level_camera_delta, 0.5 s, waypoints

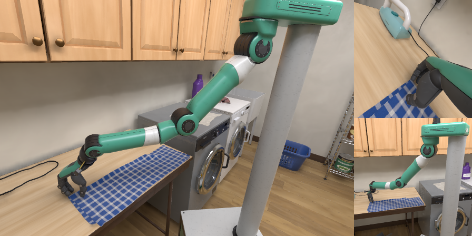R -396 623 659, 8 100 3, -98 8 21, 46, tips 21 25 153, 30 91 154, 5 91 154. Camera 1393, 3 35 94, 100 -8 0

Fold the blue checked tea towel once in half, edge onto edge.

R505468494500504501535t500480500i500520500m500520500
